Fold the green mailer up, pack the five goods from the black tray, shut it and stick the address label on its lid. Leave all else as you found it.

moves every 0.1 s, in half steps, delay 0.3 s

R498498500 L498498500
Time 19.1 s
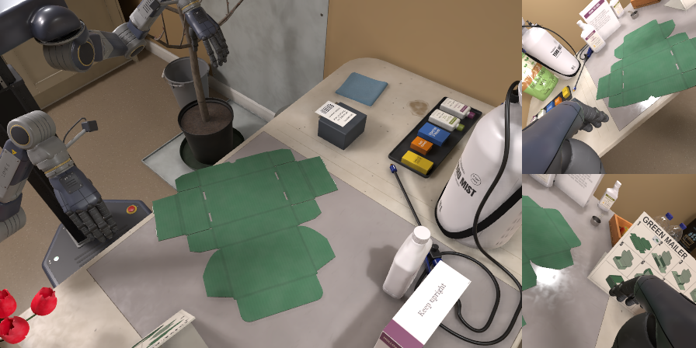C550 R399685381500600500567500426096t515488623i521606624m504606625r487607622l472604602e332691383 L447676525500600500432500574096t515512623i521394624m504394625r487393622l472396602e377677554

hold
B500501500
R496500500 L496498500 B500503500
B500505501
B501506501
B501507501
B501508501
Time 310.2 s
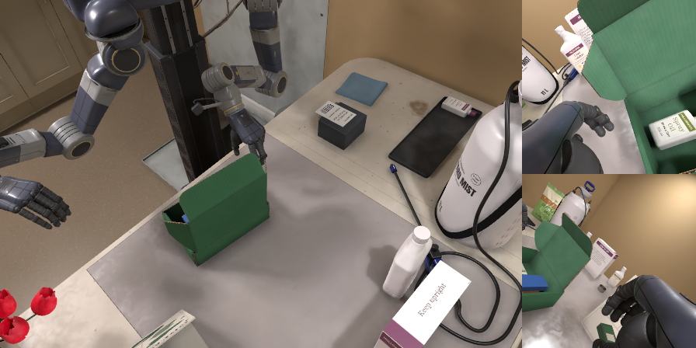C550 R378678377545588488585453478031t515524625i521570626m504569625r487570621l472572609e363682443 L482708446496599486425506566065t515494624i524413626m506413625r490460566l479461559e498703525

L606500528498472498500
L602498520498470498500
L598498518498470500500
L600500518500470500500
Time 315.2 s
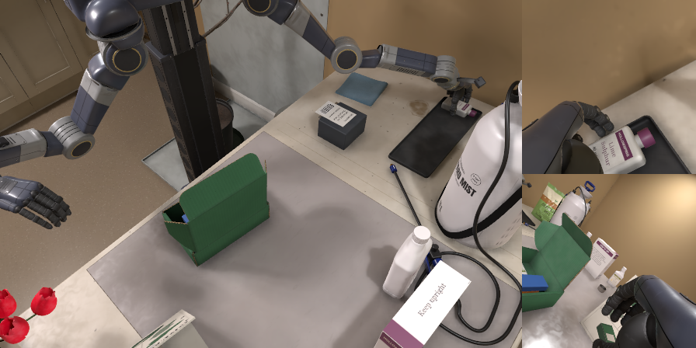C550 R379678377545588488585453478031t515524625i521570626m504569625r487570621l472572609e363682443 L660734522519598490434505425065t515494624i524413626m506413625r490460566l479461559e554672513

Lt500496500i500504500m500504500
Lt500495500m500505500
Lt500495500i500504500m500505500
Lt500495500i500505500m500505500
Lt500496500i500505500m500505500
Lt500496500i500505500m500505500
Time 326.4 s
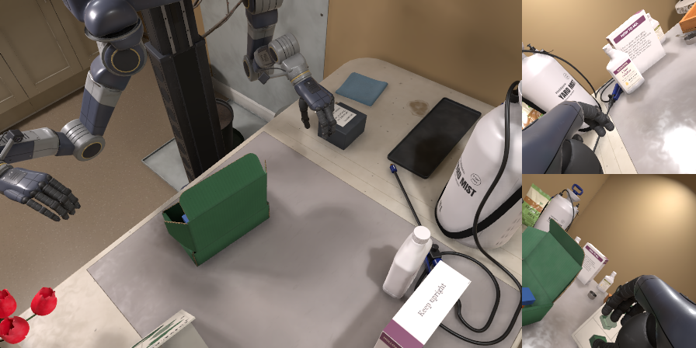C550 R387673380552583481579445472031t515524625i521570626m504569625r487570621l472572609e369688447 L533693457515596477439527574065t515493624i524414625m507413625r490460566l479461560e487701543

R528488514 L534490506
L506496504
R496500504500500498500
hold
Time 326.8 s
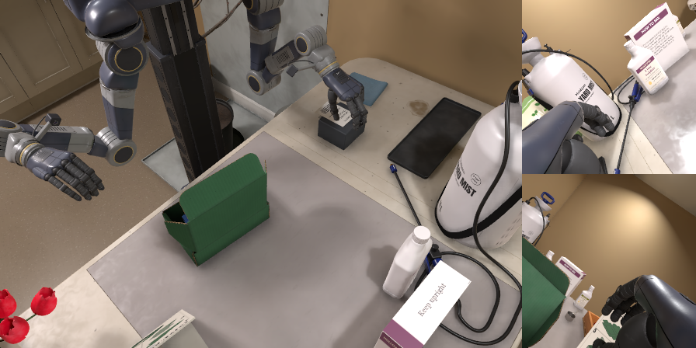C550 R403665386560573467564431466031t515524625i521570626m504569625r487570621l472572609e388698450 L552688458519595476440530574065t515493624i524414625m507413625r490460566l479461560e492703529

hold
B500496502
R500498502 B501485506
B502471511
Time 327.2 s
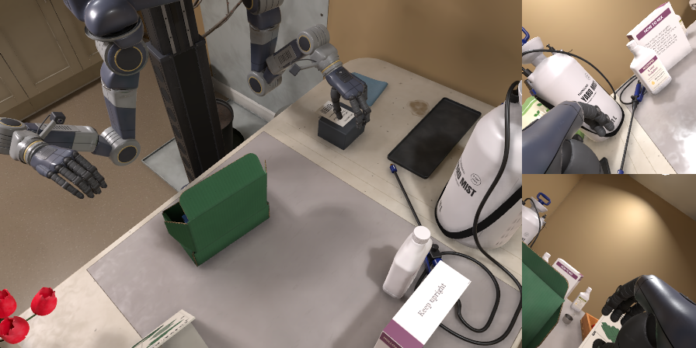C550 R403665386561572467563430465031t515524625i521570626m504569625r487570621l472572609e389699451 L553687458520595476440531574065t515493624i524414625m507413625r490460566l479461560e492703529

B503458515
B504450518
B504449519
B503454518
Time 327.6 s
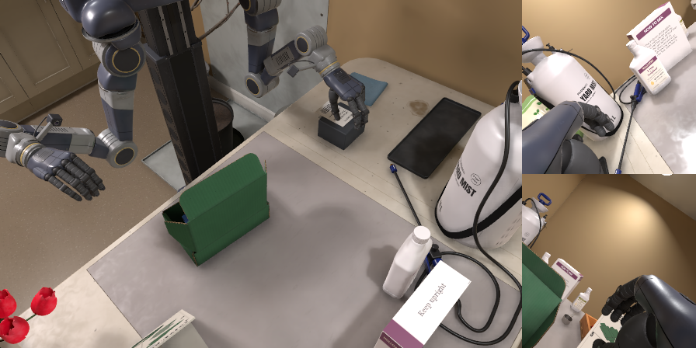C550 R402664382561572467564431467031t515524625i521570626m504569625r487570621l472572609e385698446 L550688457520595476438531572065t515493624i524414625m507413625r490460566l479461560e487703525

B503464514
B502477509
B499490504
B493490502
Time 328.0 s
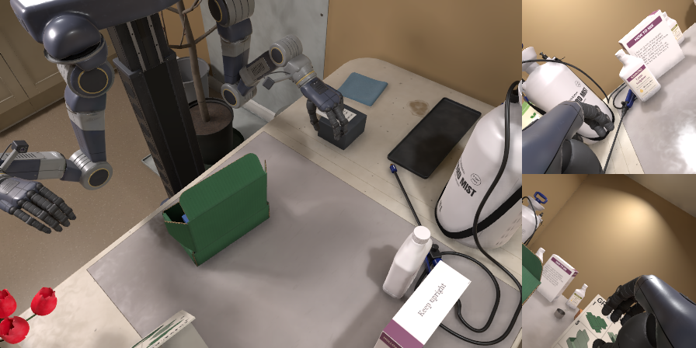C550 R391665364564572471565430470031t515524625i521570626m504569625r487570621l472572609e373698428 L535687447522595478435531569065t515493624i524414625m507413625r490460566l479461560e470703513

B484480504
B475468507
B471462508
B472462508
